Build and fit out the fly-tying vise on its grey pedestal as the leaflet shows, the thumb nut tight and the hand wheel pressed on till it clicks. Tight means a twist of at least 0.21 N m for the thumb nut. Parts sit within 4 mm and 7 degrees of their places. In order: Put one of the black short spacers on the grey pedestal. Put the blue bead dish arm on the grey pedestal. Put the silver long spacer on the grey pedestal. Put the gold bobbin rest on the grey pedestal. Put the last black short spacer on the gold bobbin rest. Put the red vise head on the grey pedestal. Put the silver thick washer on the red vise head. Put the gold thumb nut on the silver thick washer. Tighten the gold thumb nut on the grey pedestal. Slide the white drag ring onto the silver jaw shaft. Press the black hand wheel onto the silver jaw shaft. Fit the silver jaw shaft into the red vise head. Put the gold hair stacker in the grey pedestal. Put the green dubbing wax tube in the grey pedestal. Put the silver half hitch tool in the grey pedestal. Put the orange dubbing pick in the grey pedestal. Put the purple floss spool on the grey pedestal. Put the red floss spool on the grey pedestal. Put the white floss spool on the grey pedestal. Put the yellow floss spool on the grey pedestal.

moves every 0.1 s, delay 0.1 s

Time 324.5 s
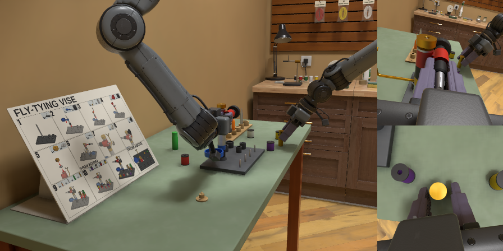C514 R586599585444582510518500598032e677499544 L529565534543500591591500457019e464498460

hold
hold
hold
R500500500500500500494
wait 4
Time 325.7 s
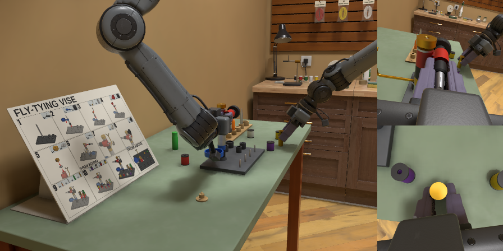C514 R586600585444582510518500598020e677499544 L529565534543500591591500457019e464498460

R499500500500500500494
R500500499
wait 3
L499500499500500500521
hold
hold
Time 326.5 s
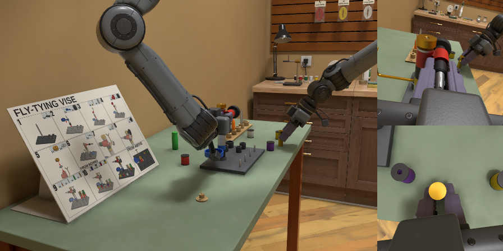C514 R586600585444582510518500598017e677499544 L529565534543500590590500457019e464498460

hold
hold
hold
hold
hold
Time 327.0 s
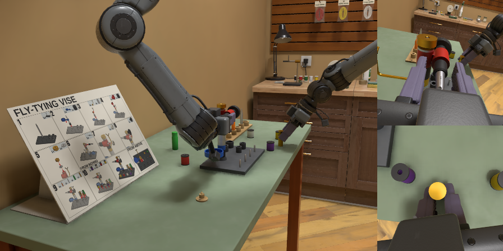C514 R586600585444582510518500598017e677499544 L529565534542500591591500458040e464498460

hold
L498491497
L494481493499500500500
L488476492496501502500
L483475494493501504500
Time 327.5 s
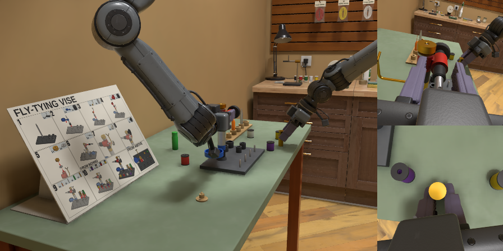C514 R586600585444582510518500598017e677499544 L528561532542501591591500458040e460495459

L481482502490501506500
L482492508488502507500
L482497511487502507500
L481499511486502507500
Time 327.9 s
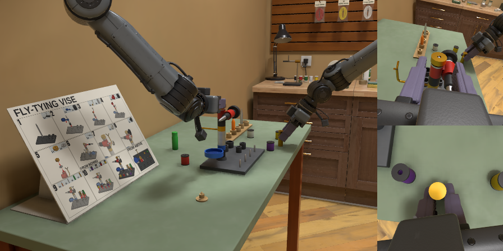C514 R586600585444582510518500598017e677499544 L520553533543517588590501456040e446480459

L481499511486502507500
L481498511487502507500
L481498511487503508500
L481498511486503508500
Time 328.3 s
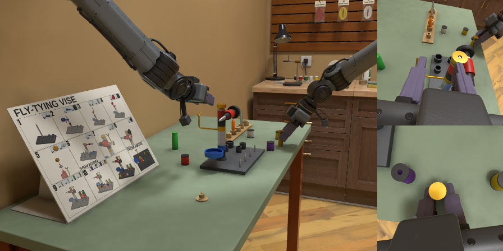C514 R586600585444582510518500598017e677499544 L512553537543540581588501453040e437467462

L482499513486502508500
L483501515486502508500
L485504517487502508500
L487506518487502508500
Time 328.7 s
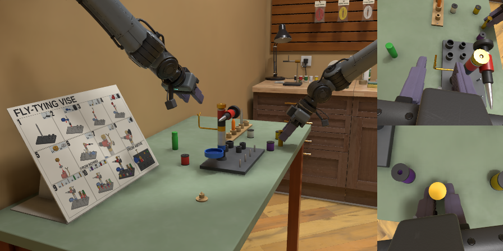C514 R586600585444582510518500598017e677499544 L504552543539561569586501450040e432457464

L490509520487503508500
L491511521487503509500
L492512522487503509500
L491513523487503509500e501516532
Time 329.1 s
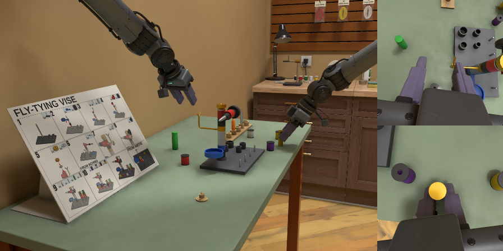C514 R586600585444582510518500598017e677499544 L499556552533578554584502446040e431458470

L490513523487503509500
L490513523487503510500
L491514522487503510500
L491514523487503509500
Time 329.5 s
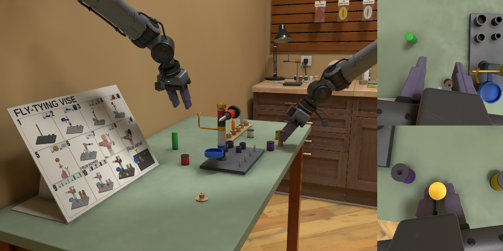C514 R586600585444582510518500598017e677499544 L494562562523590536582502442040e433466485

L491515523486503509500
L490515523486503510500
L490516523487503510500
L491519522488503509500
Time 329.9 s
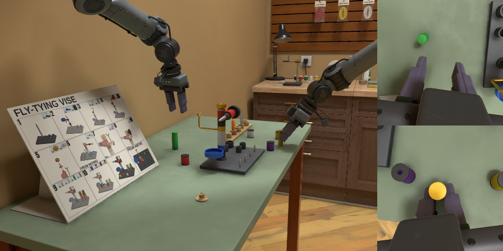C514 R586600585444582510518500598017e677499544 L490568572511598516579501438040e439473506

L493527518490503507500
L494535512492502505500
L497537507
L500533504499500501500
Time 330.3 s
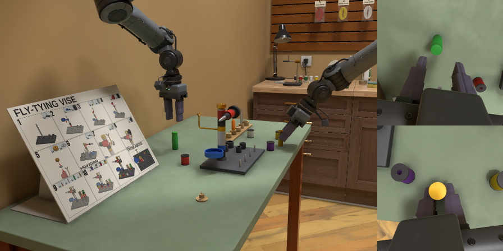C514 R586600585444582511518500598017e677499544 L486580581501600501576500435040e450479523

L500526502
L500519501e508504505
L500512501
L500506502
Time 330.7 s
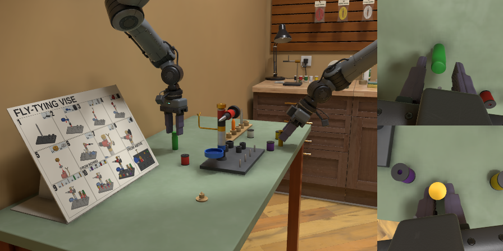C514 R586600585444582510518500598017e677499544 L486592582500600499576499435040e456483526

hold
L500501500
hold
hold
hold
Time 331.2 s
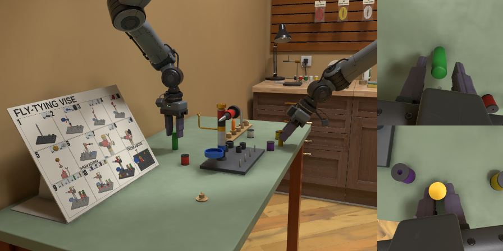C514 R586600585444582510518500598017e677499544 L486594582500600500576500435040e457484527

L500502501
L500503501
L500503501
L500502502
hold
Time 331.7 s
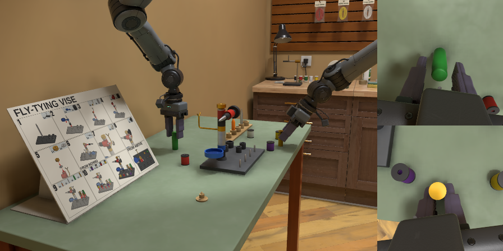C514 R586600585444582510518500598017e677499544 L486595583500600500576500435040e458484527

hold
hold
L500499500500500500495
hold
hold
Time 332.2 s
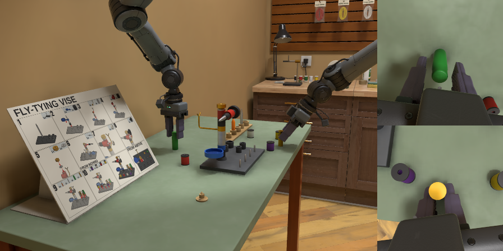C514 R586600585444582510518500598017e677499544 L486595583500600500576500435040e458484528

hold
L500500500500500500505
L500500500500500500505
L500500500500500500505
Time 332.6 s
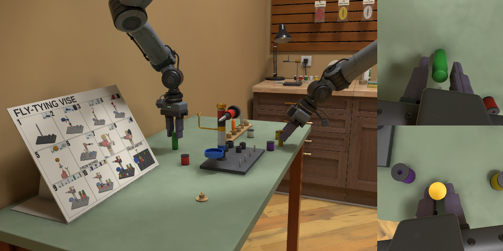C514 R586600585444582510518500598017e677499544 L486595583500600500576500435030e458484528

L500500500500500500505
L500500500500500500505
L500500500500500500505
L500500500500500500505
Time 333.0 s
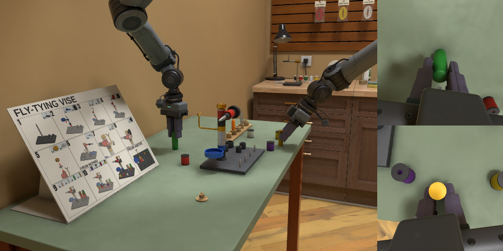C514 R586600585444582510518500598017e677499544 L486595583500600500576500435021e458484528

L500501500500500500505
hold
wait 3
R500491500
R501481500
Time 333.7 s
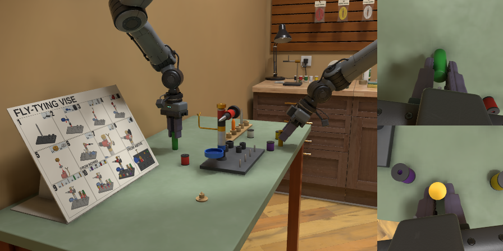C514 R586599585444582510518500598017e677499544 L486595583500600500576500435020e458484528

R500472501
R495466499500498500500
R483471494500494500500
R471481488500491500500e492504512
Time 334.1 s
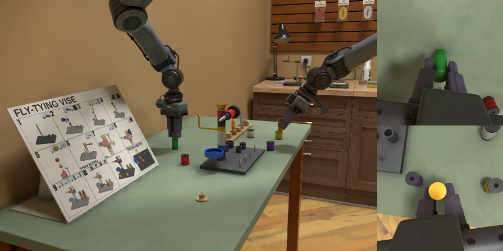C514 R585586585444582509516500599017e682494545 L486595583500600500576500435020e458484528

R463490485499489500500
R462496485499488500500
R462500486500488500500
R463500486500488500500
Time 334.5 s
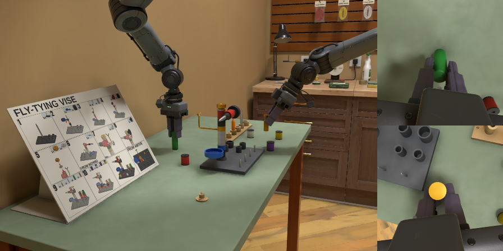C514 R569583578443582499499500600017e675498550 L486595583500600500576500435020e458484528

R463500485499488500500
R462499486500488500500
R461498486500488500500
R462498486499488500500
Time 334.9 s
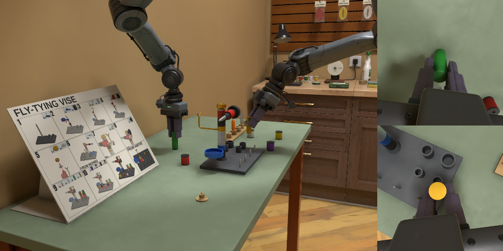C514 R552583572444582489480500598017e661505555 L486595583500600500576500435020e458484528

R463498486500488500500
R464499487500488500500
R469504489500490500500
R477509492500493500500
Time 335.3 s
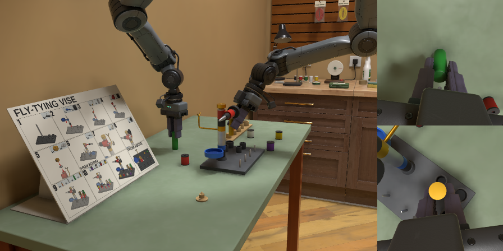C514 R536582566447582478463501593017e644509560 L486595583500600500576500435020e458484528

R488513494
R496514497500499500500
R501510500
R501505501
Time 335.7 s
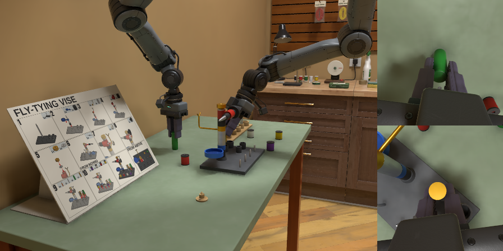C514 R531588564449582476458501591017e636510561 L486595583500600500576500435020e458484528

R501504501
hold
R500501500
hold
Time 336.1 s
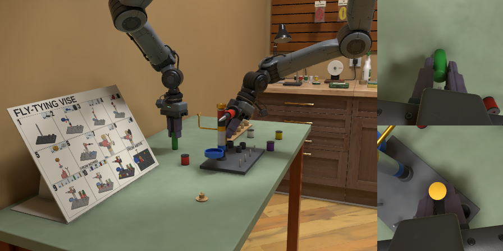C514 R531590564449582476458501591017e636510560 L486595583500600500576500435020e458484528

R500500500
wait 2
R502500499
R503500498
R503500499
R502501499
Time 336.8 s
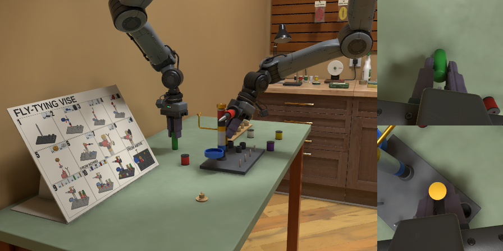C514 R532590564448582476458501591017e636510560 L486595583500600500576500435020e458484528

R501502499
R501502499
hold
R500502500
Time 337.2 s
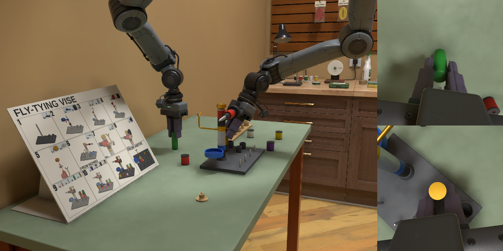C514 R532590563448582476458501591017e637510560 L486595583500600500576500435020e458484528

R500502500
R500502500
R501504500
R500500500 L500500500
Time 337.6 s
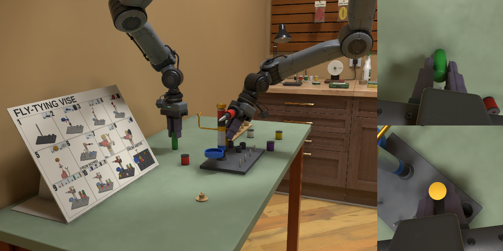C514 R532591563448582476458501591017e636510560 L486595583500600500576500435020e458484528

hold
hold
hold
hold
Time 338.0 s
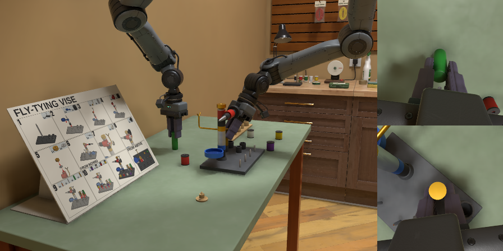C514 R532591564449582476458501591017e636510560 L486595583500600500576500435020e458484528

hold
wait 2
R499500500
R499501500
hold
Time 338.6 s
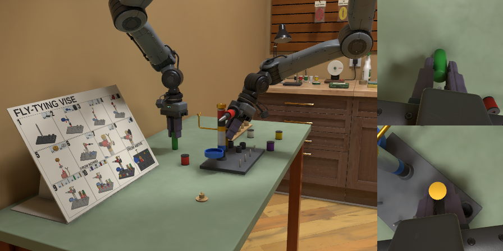C514 R532591563448582476458501591017e636510560 L486595583500600500576500435020e458484528

R500502500
R500503501
R501503501
R502503500
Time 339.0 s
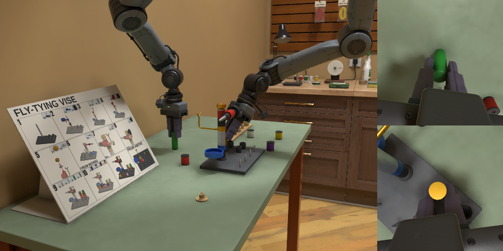C514 R532591564448582476458501591017e636510560 L486595583500600500576500435020e458484528

R502503500
R502505500
R502505500
R501505500
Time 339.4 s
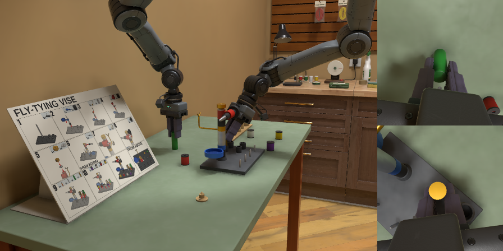C514 R532593564448582476458501591017e635510560 L486595583500600500576500435020e458484528

R501505500
R501504500
R501503500
R501503501
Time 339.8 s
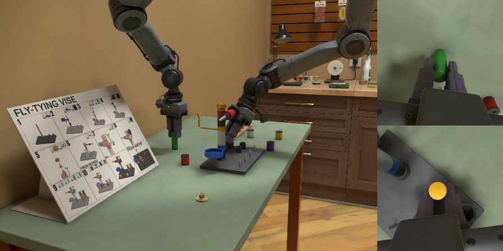C514 R532595564448582476458501591017e634510560 L486595583500600500576500435020e458484528

R501503501
R501503501
R501502500
R501501500
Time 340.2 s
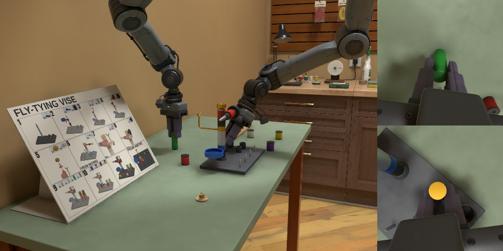C514 R532596564448582476458501591017e634510560 L486595583500600500576500435020e458484528

hold
hold
R502502500
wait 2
R500500500500500500500
hold
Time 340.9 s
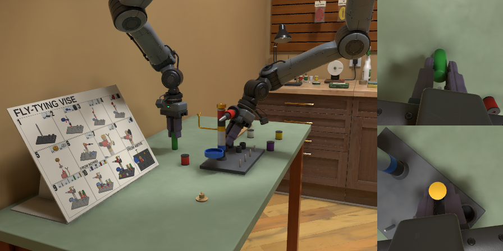C514 R532596564448582476458500591017e634510559 L486595583500600500576500435020e458484528

hold
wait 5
R500500500500500500515
R500500500500500500514
hold
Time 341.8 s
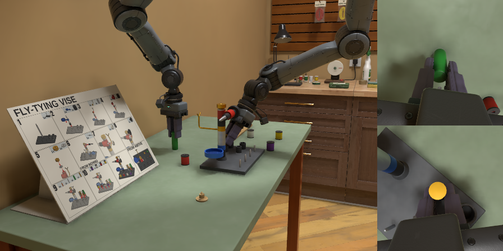C514 R532596564448582476458500591017e634510559 L486595583500600500576500435020e458484528

hold
hold
hold
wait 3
R506493503500500499500
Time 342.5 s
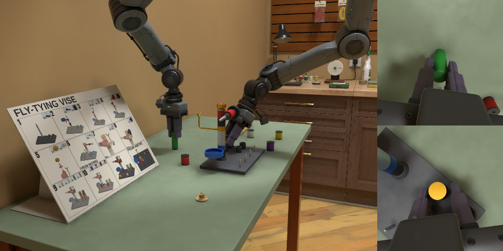C514 R532596564448582476458501591031e634510559 L486595583500600500576500435020e458484528

R512484507
R519478514500503499500
R522475520500507499500
R522482529500511499500
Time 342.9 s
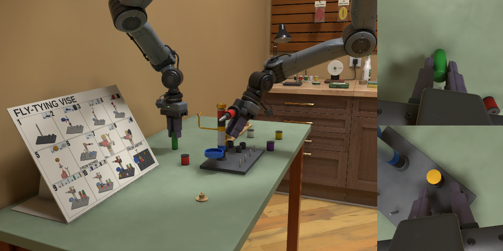C514 R538588568448582478462501592031e640509561 L486595583500600500576500435020e458484528

R520492535500514499500
R519496537500515499500
R519495536500515498500
R519494537500516498500
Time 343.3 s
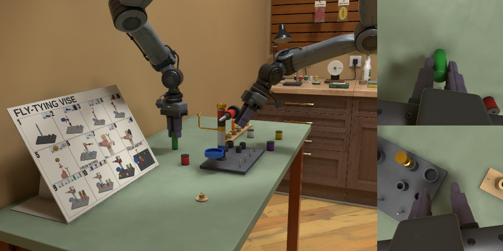C514 R547584583446584489482501598031e649507562 L486595583500600500576500435020e458484528

R517494537500516499500
R517495538501516498500
R516496539501516498500
R515498541500516499500
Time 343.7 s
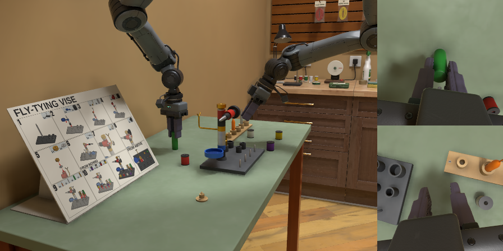C514 R554582600447585503506501600031e654505562 L486595583500600500576500435020e458484528

R513501542500515499500
R510501542500515498500
R508499542500516498500
R507500544500516499500
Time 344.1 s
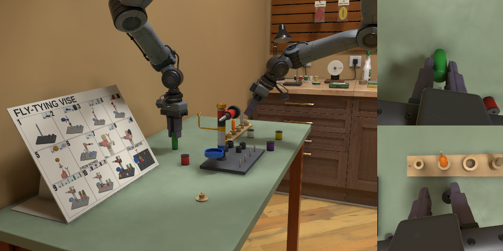C514 R559582618451586514530501595031e653504564 L486595583500600500576500435020e458484528

R507502546500516499500
R505504546500516499500
R503506542500514499500
R498514531500510499500
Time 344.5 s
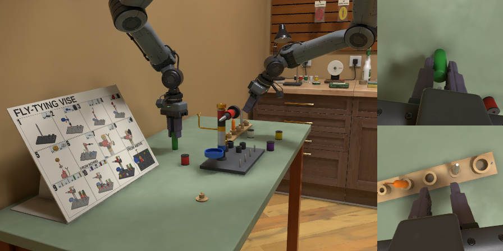C514 R561583638457587525552501585031e646503569 L486595583500600500576500435020e458484528

R493520520500505499500
R491520510500502499500
R494516505
R497511502
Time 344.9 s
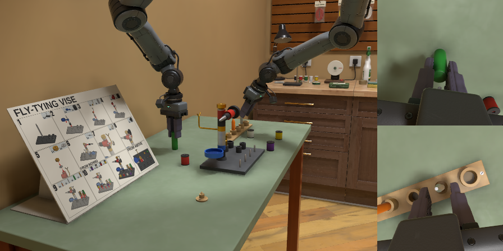C514 R558591646460587528558501581031e635503574 L486595583500600500576500435020e458484528

R498506502
R497504501
R498503501
hold
